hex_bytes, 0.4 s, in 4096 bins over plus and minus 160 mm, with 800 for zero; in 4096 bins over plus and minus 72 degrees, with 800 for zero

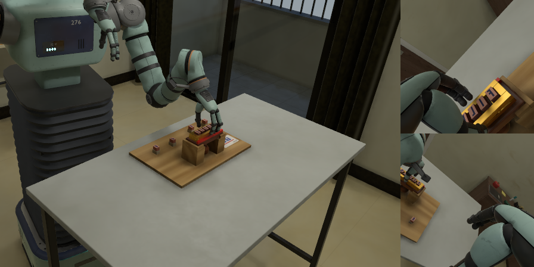R -228 397 1121, 0 100 0, 57 0 -82, 81, tips 13 -10 103, 18 89 104, 3 89 105. L 71 601 1084, -1 100 -1, -75 0 66, 41, tips 12 -12 105, 17 -65 105, 3 -66 106. Camera 1489, 4 50 87, 100 -9 0

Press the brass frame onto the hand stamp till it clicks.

80080080080080080000080080080080080080080080080070E8015E87FF80186750880081E8008007DC8008007DC800
